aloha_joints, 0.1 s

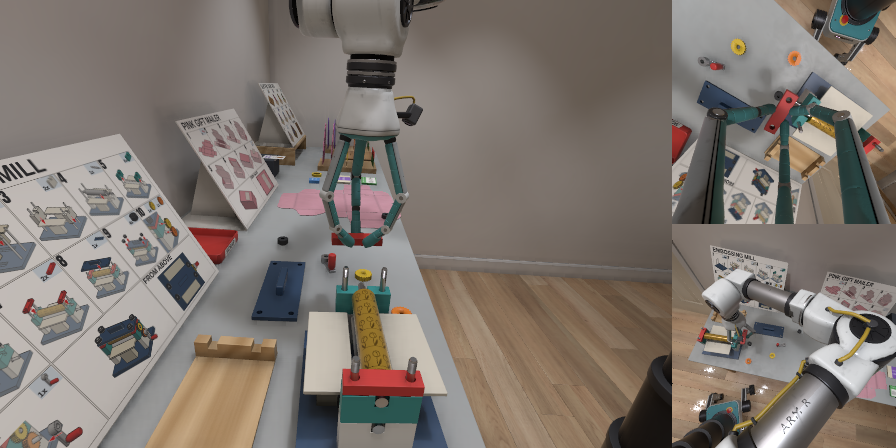R joints 90 65 -107 108 -96 73 151, 434 -281 158, 0 0 -100, 28 96 0, 20, tips 0 -20 199, 12 8 198, -11 8 198. Torso joints 461. Base. Camera 633 127 364, -34 -86 -38, -93 35 5
[1.564, 1.131, -1.875, 1.888, -1.681, 1.276, 2.634, 0.11, 0.000, -0.020, 0.199, 0.012, 0.008, 0.198, -0.011, 0.008, 0.198, 0.461, 0.000, 0.000, 0.000]

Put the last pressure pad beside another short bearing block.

[1.558, 1.016, -1.848, 1.881, -1.674, 1.297, 2.775, 0.03, 0.000, -0.010, 0.196, 0.012, 0.001, 0.197, -0.012, 0.001, 0.197, 0.461, 0.000, 0.000, 0.000]
